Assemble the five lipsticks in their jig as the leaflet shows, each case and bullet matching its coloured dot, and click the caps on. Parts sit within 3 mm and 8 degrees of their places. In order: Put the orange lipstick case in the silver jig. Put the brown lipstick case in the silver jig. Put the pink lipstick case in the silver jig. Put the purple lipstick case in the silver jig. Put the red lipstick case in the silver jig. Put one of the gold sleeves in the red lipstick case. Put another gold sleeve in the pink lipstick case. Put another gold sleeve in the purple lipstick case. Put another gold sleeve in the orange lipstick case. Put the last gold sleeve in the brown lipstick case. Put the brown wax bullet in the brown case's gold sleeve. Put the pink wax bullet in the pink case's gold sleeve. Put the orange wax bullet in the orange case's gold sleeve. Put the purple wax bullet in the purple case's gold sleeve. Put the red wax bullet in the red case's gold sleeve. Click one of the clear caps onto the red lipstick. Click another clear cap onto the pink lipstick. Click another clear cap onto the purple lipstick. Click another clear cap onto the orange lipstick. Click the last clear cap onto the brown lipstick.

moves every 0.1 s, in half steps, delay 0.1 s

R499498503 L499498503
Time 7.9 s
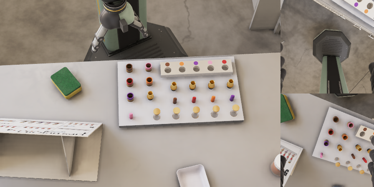C563 R481771435500600500589500546126t500425645i523574647m500574647r477574647e417665459 L552768485500600500411500454126t500576645i523426647m500426647r477426647e605672532

Li500498499r500498499
Li500490495r500490495
Li500486493r500486493
Li500480489r500480489
Li500484491r500484491
Li500487491r500487491
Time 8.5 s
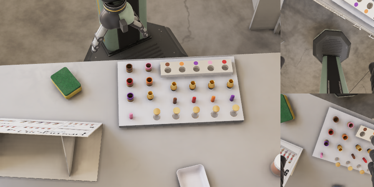C563 R481771435500600500589500545126t500425645i523574647m500574647r477574647e417665459 L552768485500600500411500454126t500576645i523409638m500426647r477409638e605672532

Li500491492r500491492
hold
hold
B501500496
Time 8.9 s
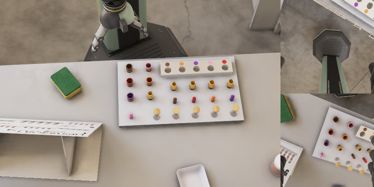C563 R481771435500600500589500545126t500425645i523574647m500574647r477574647e417665459 L552768485500600500411500454126t500576645i523399630m500426647r477399630e605672532

Li500499500r500499500 B504499484
B507498468
B511497454
L496500498 B514496442
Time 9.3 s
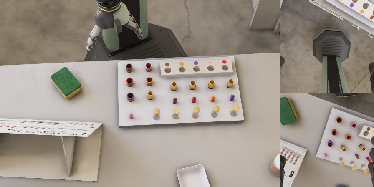C563 R474771434500600500592500539126t500425645i523574647m500574647r477574647e409665462 L548768479500600500408500460126t500576645i523397629m500426647r477397629e602672519

B516495434
B516495429
B516495431
B515496434
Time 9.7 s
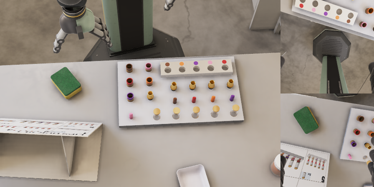C563 R449772431500600500598500520126t500425645i523574647m500574647r477574647e391665473 L530768460500600500402500480126t500576645i523397629m500426647r477397629e592672489

B513496443
B511497453
B508498467
B504499482
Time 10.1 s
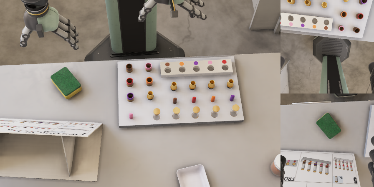C563 R428772434500600500600500504126t500425645i523574647m500574647r477574647e380665483 L514768450500600500400500496126t500576645i523397629m500426647r477397629e581672470

hold
hold
hold
hold
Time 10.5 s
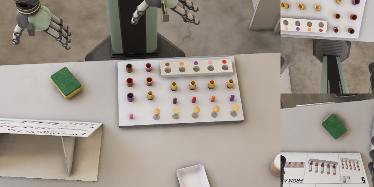C563 R427771434500600500600500502126t500425645i523574647m500574647r477574647e379665484 L512768449500600500400500497126t500576645i523397629m500426647r477397629e580672469

hold
hold
hold
hold
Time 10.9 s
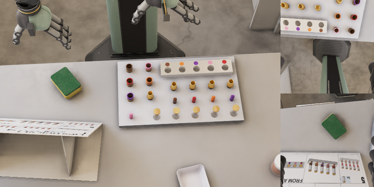C563 R426772434500600500600500502126t500425645i523574647m500574647r477574647e379665483 L512768448500600500400500497126t500576645i523397629m500426647r477397629e580672469

hold
R502502503 L502504503
R501516502e504518495 L501516502e499518498
R501532502e502536496 L501532502e499536498
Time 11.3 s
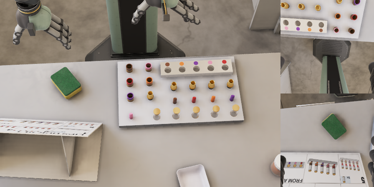C563 R427772434500600500600500503126t500425645i523574647m500574647r477574647e379666483 L512769449500600500400500497126t500576645i523397629m500426647r477397629e580673468

R501546502e502546496 L501544502e498546497
R501550502e503546493 L501550502e498548494
R500546504e503544493 L501548502e498546494
R500538504e502542496 L501540502e499542498
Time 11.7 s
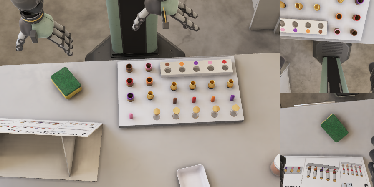C563 R427783434500600500600500502126t500425645i523574647m500574647r477574647e379676482 L512779448500600500400500497126t500576645i523397629m500426647r477397629e580683468

R501538502e502542496 L500538504e499542498
R501538502e502542496 L500538504e499542498
R501536502e503540498 L501538502e500540500
R501528502e504538502 L501530502e500538504
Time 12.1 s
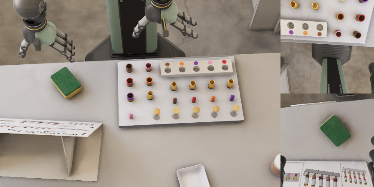C563 R427790434500600500600500503126t500425645i523574647m500574647r477574647e379683482 L512787449500600500400500497126t500576645i523397629m500426647r477397629e580690468

R502514503e502524503 L502514503e500524504
hold
hold
hold
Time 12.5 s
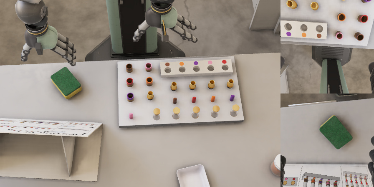C563 R427794434500600500600500503126t500425645i523574647m500574647r477574647e379688484 L512791448500600500400500497126t500576645i523397629m500426647r477397629e580695469

hold
R500500500 L496504490500496500500t500499500m500501500
L494510480500492500500t500496500m500505500
L492518469499486498500t500492500m500508500
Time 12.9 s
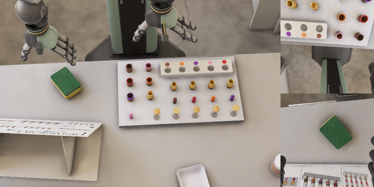C563 R427794434500600500600500503126t500425645i523574647m500574647r477574647e379688483 L512792447500600500400500495126t500575645i523397629m500427647r477397629e579695467

L490526461501480497500t500490500m500510500
L486532455501474497500t500489500m500510500
L484538449501470497500t500491500m500511500
L485540450499470498500t500492500m500511500
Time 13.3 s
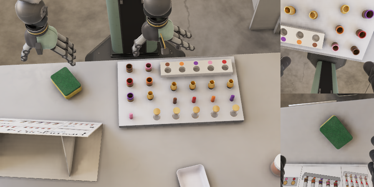C563 R427794434500600500600500503126t500425645i523574647m500574647r477574647e379688483 L509798438502600501402502479107t500564646i523397629m500439647r477397629e572700461

L487540456499470498500t500494500m500511500
L490540466499472498500t500494499m500511500
L495538473499476498500t500494499m500511500
L498536478499480498500t500493499m500511500
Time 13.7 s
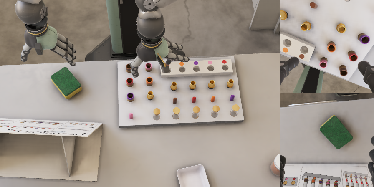C563 R426794434500600500600500503126t500425645i523574647m500574647r477574647e379688483 L506807428503600502409504459087t500556645i523397629m500452647r477397629e566707455

L498532485499484498500t500492500m500512500
L498528494500488500500t500491500m500512500
L501524497500492500500t500491500m500512500
L502518499t500491500m500512500
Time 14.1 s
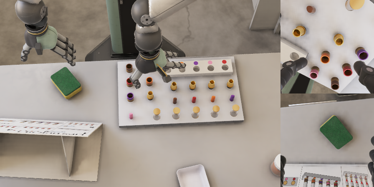C563 R426794434500600500600500503126t500425645i523574647m500574647r477574647e379688483 L505814425504600503414505449066t500548645i523397629m500465647r477397629e563712453

L500512500500496500500t500491500m500505500
L501506502t500491500m500505500
Lt500490500
Lt500489500
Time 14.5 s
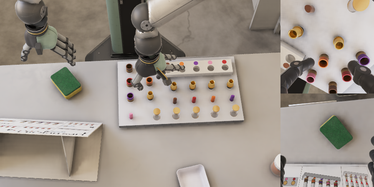C563 R426794434500600500600500503126t500425645i523574647m500574647r477574647e379688483 L505816425504600503416505447048t500539645i523397629m500473647r477397629e563713452

Lt500498500m500503500
Lt500497499i500502501m500507498r500502501
Lt500498500i500500499m500500499r500500499
Lt500495500i500499499m500498500r500499499
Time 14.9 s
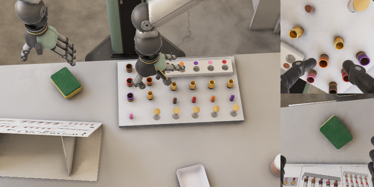C563 R427794434500600500600500502126t500425645i523574647m500574647r477574647e379688483 L505816425504600503415505447037t500533645i523399631m500478646r477399631e563713452

Lt500495500
Lt500498500m500499501
Lt500497499i500502502m500505499r500502502
L502498503t500499500i500501500m500499500r500501500
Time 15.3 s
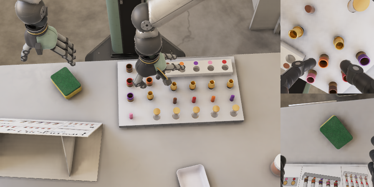C563 R426794434500600500600500502126t500425645i523574647m500574647r477574647e379688483 L505816425504600503415505447035t500529645i523397629m500476647r477397629e563713452

Lt500498500m500499500e497494502
L502498503i500499499r500499499
hold
hold
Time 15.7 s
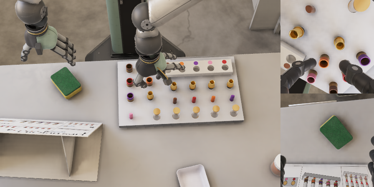C563 R426794434500600500600500503126t500425645i523574647m500574647r477574647e379688483 L505816425504600503415505447034t500527645i523397628m500475646r477397628e563712453

hold
L500506512
L497514521
L495522527497500499500
L494524528
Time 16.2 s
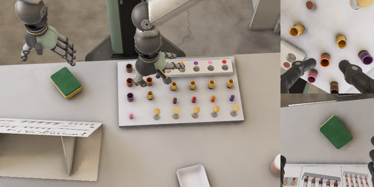C563 R427794434500600500600500503126t500425645i523574647m500574647r477574647e379688483 L505819428504600503416505447034t500527645i523397629m500475646r477397629e563714452

L494518525
L496512517
L499506510
hold
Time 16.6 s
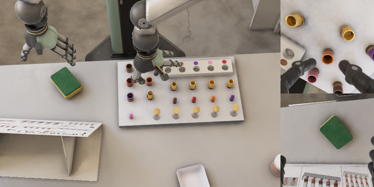C563 R426794434500600500600500503126t500425645i523574647m500574647r477574647e379688483 L503823432505600502416505447034t500527645i523397629m500475646r477397629e562716451

hold
hold
L502516503t500497500m500503500
L502530503501500502500t500495500m500505500
L502530503
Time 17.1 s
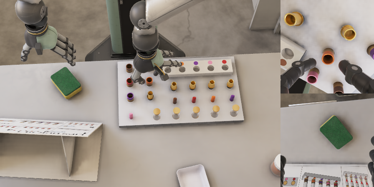C563 R426794434500600500600500502126t500425645i523574647m500574647r477574647e379688483 L504825432505600502416505447032t500526645i523397629m500476646r477397629e562718451

L503520501t500495500m500505500
L501510502t500495500m500505500
Lt500495500
Lt500498499i500501501m500503499r500501501
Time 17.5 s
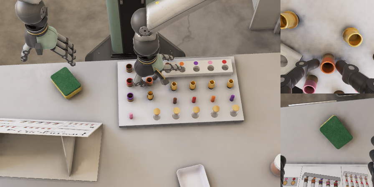C563 R427794434500600500600500503126t500425645i523574647m500574647r477574647e379688483 L504829432504600503415505447022t500521645i523397629m500481647r477397629e562720450

L502496503t500496498i500505504m500507497r500505504
L504488502i500506505r500506505
L506478501500498500500t500495499i500506505m500507498r500506505
L514468508500496500500i500506505r500506505
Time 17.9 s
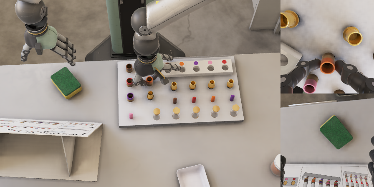C563 R426794434500600500600500503126t500425645i523574647m500574647r477574647e379688483 L504827432504600503416505447018t500520644i523402632m500484646r477402632e563718450

L528464515500494500500i500506505r500506505
L552466522500490500500t500496499i500507505r500507505
L570472529500488500500
L578482534500486500500e572486532
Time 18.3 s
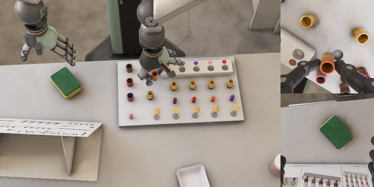C563 R426794434500600500600500502126t500425645i523574647m500574647r477574647e379688483 L512820435504600503419505442018t500519645i523408638m500483646r477408638e574714455

L577492532500486500500i500504502r500504502e569488535
L566500527500488500500e559500529
L554504523502492499500i500504502r500504502
L537510517502496499500
